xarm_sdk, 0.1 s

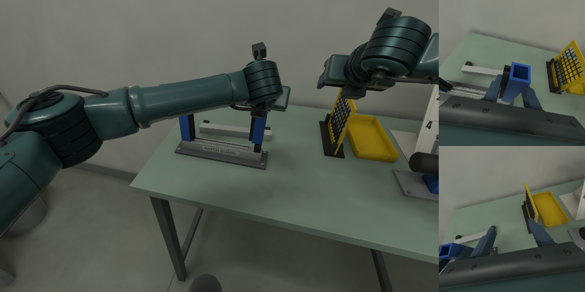R 564 -306 268, 76 -25 -60, -31 -95 0, 70. L 606 -142 205, 77 -24 -59, -31 -95 -2, 40. Base. Camera 114 -5 478, 76 -4 -64, -6 -100 0
right.set_servo_cartesian([564.2, -306.1, 268.1, -179.8, -53.4, -18.3])
right.set_gripper_position(540)
left.set_servo_cartesian([605.9, -142.0, 205.2, -178.5, -53.5, -19.3])
left.set_gripper_position(308)
base.move(0.0, 0.0, 0.0)

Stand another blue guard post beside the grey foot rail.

right.set_servo_cartesian([563.9, -306.0, 268.4, -179.8, -53.5, -18.3])
left.set_servo_cartesian([604.0, -143.8, 200.2, -179.1, -54.1, -19.2])
left.set_gripper_position(231)
base.move(0.0, -0.2, 0.0)
